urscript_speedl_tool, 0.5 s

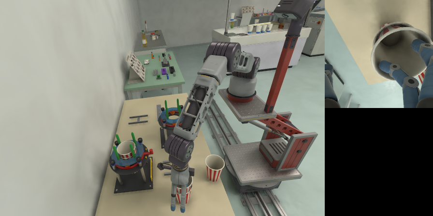R 9 668 374, -2 100 0, 23 0 97, 126, tips 18 -89 139, 18 59 149, -18 7 145, -18 -87 140. Base. Camera 830, -6 56 82, 99 11 0

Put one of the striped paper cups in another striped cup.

speedl(in_tool([-0.001, 0.001, 0.034, 0.00, 0.00, 0.00]), a=5)
rq_move(0)
set_thumb([0.000, 0.000, 0.000])
set_index([0.000, 0.000, 0.000])
set_middle([0.000, 0.000, 0.000])
set_ring([0.000, 0.000, 0.000])
set_base([0.000, 0.000, 0.000])
